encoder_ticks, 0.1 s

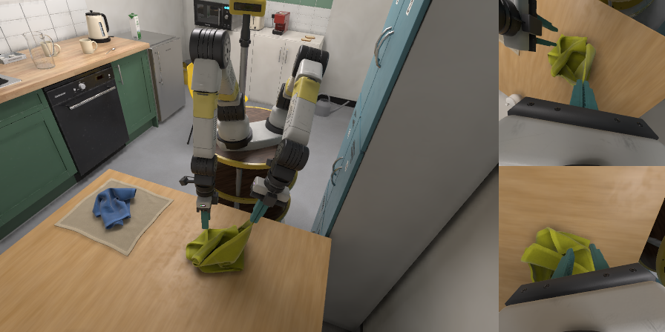R joints 27 30 -11 131 -3 9 -97, 414 -390 72, 9 -3 -100, -89 45 -10, 37. L joints -36 49 0 78 12 52 -1, 570 -274 212, -8 -30 -95, 49 82 -30, 2. Camera 1045 -583 873, -68 39 -62, 44 90 8
2355,2387,1924,3535,2018,2150,947,37,1642,2609,2046,2937,2183,2637,2034,2

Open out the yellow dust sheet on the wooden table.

2361,2389,1929,3547,1994,2137,922,37,1642,2609,2045,2937,2183,2638,2035,0
